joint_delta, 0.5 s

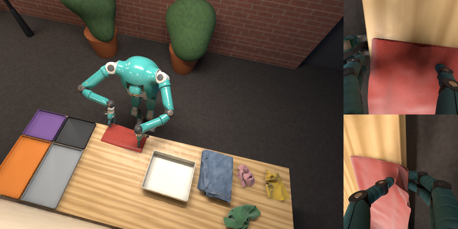R joints 64 57 -64 126 -140 84 82, 454 -163 821, 45 0 -89, -89 1 -45, 23, tips 0 -21 145, 12 20 147, -12 19 147. L joints 75 43 -57 83 -107 92 51, 528 156 819, -4 0 -100, 100 -1 -4, 126, tips 0 75 146, 12 -74 147, -12 -74 147. Torso joints 455. Base. Camera 1114 493 2483, -48 -6 -87, -22 97 5

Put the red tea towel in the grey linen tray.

R500499500501499501501482t500509500i500491500m500490500 L501496499489505503494500t500497502i500500500m500500500 B500500500
